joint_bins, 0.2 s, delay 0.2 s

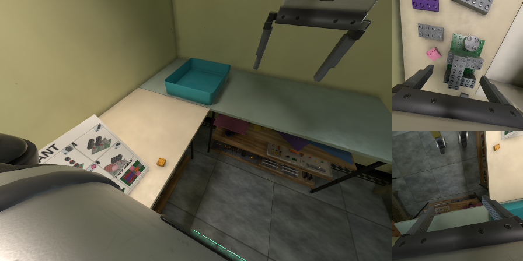R joints 104 11 -71 77 -81 114 -110, 444 -24 1219, 0 0 -100, 0 100 0, 110. L joints 54 123 -126 84 -41 33 -74, -44 646 868, 0 0 -100, 1 -100 0, 110. Torso joints 477. Base. Head 25 50. Camera 109 32 1346, 58 27 -77, 42 -91 0

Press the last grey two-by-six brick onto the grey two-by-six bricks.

128 128 128 128 128 128 128 255 108 113 157 129 118 129 149 255 128 128 128 128 128 128
